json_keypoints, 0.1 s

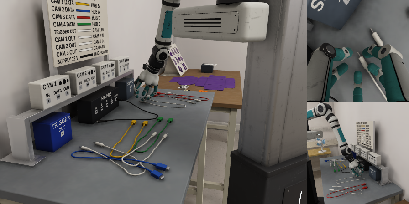R 685 65 41, 38 22 -90, -78 -44 -44, 42, tips 0 -29 147, 27 -9 146, 17 23 146, -17 23 146, -27 -9 147. Base. Camera -509 633 401, 85 -45 -29, -47 -88 0
{"arm": {"points": [638.6, 38.7, 148.6, 708.9, 78.9, 54.8, 660.6, 51.7, 27.4], "thumb": [0.0, -29.5, 146.7], "index": [26.8, -8.8, 146.4], "middle": [16.7, 23.3, 146.3], "ring": [-16.8, 23.2, 146.3], "little": [-27.0, -8.9, 146.6]}, "base": [0.0, 0.0, 0.000]}

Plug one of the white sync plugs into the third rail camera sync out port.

{"arm": {"points": [643.6, 40.3, 151.3, 713.3, 80.0, 55.6, 658.3, 49.1, 27.6], "thumb": [0.0, -32.4, 146.7], "index": [30.5, -10.2, 146.5], "middle": [18.5, 25.8, 146.4], "ring": [-18.6, 25.9, 146.4], "little": [-30.5, -10.3, 146.6]}, "base": [-0.2, -0.1, 0.000]}
